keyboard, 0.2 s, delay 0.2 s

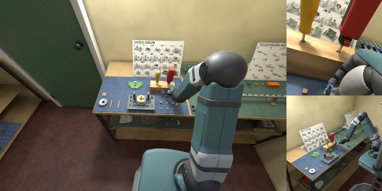R 182 694 535, -28 94 21, 42 -8 91, 0, tips 15 36 124, 16 58 125, 6 44 65. Base. Head 10 53. Camera 729, 0 80 60, 100 0 0

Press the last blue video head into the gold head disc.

> a34 r26 s10 q4
